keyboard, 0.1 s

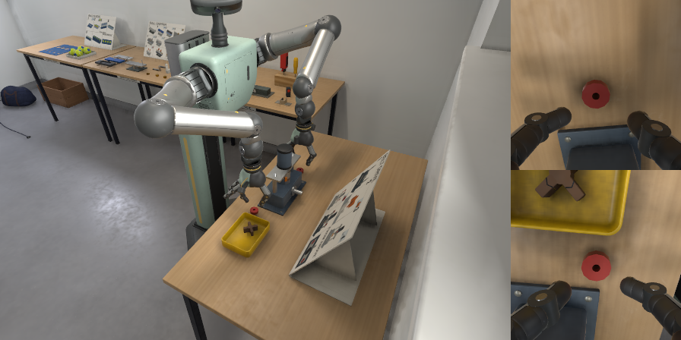R -27 763 824, 1 100 0, -93 1 36, 40, tips 0 -30 145, 23 102 129, 0 28 147, -23 102 129. L 171 754 1064, 0 100 -1, 76 0 -65, 46, tips 0 36 145, 23 -99 132, 0 -28 146, -23 -102 130. Base. Camera 1625, -2 60 80, 100 3 0

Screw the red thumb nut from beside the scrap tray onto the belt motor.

L> f4 x5 thumb 0 1 1 middle 0 -7 2 ring 0 0 -1
